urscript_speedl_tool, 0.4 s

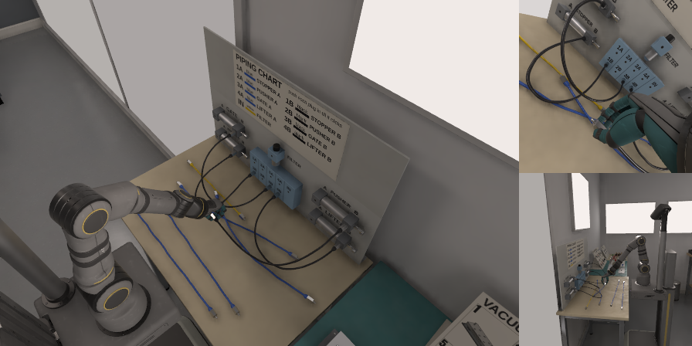R -146 979 659, -3 100 5, 80 -1 60, 8, tips 13 30 104, 19 50 105, 4 51 105. Base. Camera 1058, 0 75 66, 100 -1 0

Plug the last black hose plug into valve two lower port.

speedl(in_tool([0.020, 0.042, -0.051, -0.13, 0.14, 0.66]), a=5)
rq_move(255)
set_thumb([0.000, 0.000, 0.000])
set_index([0.000, 0.000, 0.000])
set_middle([0.000, 0.000, 0.000])
set_base([0.000, 0.000, 0.000])
